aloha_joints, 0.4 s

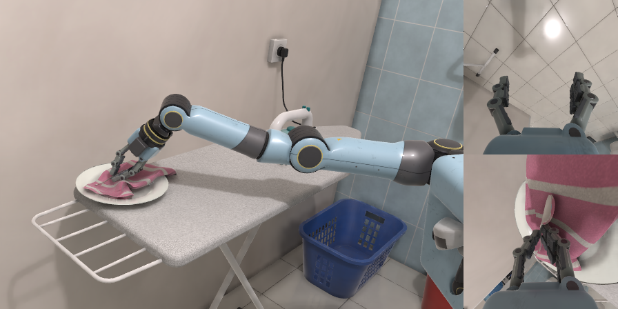R joints 96 1 20 -9 -71 -66, 856 -287 910, 57 -16 -80, -73 36 -59, 3. L joints 28 0 95 0 -113 0, 501 241 579, -1 0 -100, 0 100 0, 104. Torso joints 234. Camera 704 738 1426, -11 -91 -39, -99 7 12
[0.488, -0.001, 1.657, -0.001, -1.973, 0.000, 1.00, 1.675, 0.015, 0.358, -0.157, -1.234, -1.160, 0.03, 0.234]

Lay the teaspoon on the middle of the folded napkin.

[0.488, -0.001, 1.658, -0.001, -1.974, 0.000, 1.00, 1.655, 0.013, 0.392, -0.159, -1.244, -1.161, 0.24, 0.234]
